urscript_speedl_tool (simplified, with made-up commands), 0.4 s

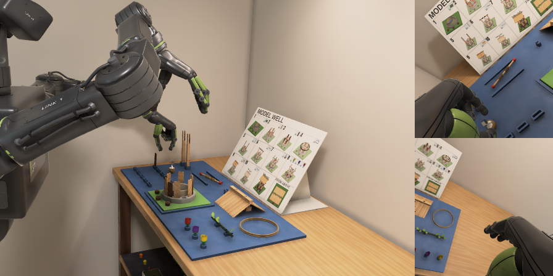R -60 208 1034, 0 100 0, 99 0 15, 96, tips 15 -12 123, 21 106 124, 4 106 125, -13 107 122, -28 104 102. L -136 474 1582, 2 100 0, -95 2 -30, 12, tips 15 -28 125, 15 -66 126, 6 -43 74, -10 -40 66, -21 -39 59. Base. Camera 601, 1 26 96, 100 -4 0

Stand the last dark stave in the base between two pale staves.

right: speedl(in_tool([0.000, 0.000, 0.000, 0.00, 0.00, 0.00]), a=5)
right: rq_move(0)
right: set_thumb([0.000, 0.000, 0.000])
right: set_index([0.000, 0.000, 0.000])
right: set_middle([0.000, 0.000, 0.000])
right: set_ring([0.000, 0.000, 0.000])
right: set_little([0.000, 0.000, 0.000])
left: speedl(in_tool([-0.166, 0.026, 0.000, -0.03, -0.02, -0.21]), a=5)
left: rq_move(225)
left: set_thumb([0.000, 0.000, 0.000])
left: set_index([0.000, 0.000, 0.000])
left: set_middle([0.000, 0.000, 0.000])
left: set_ring([0.000, 0.000, 0.000])
left: set_little([0.000, 0.000, 0.000])
set_base([0.000, 0.000, 0.000])
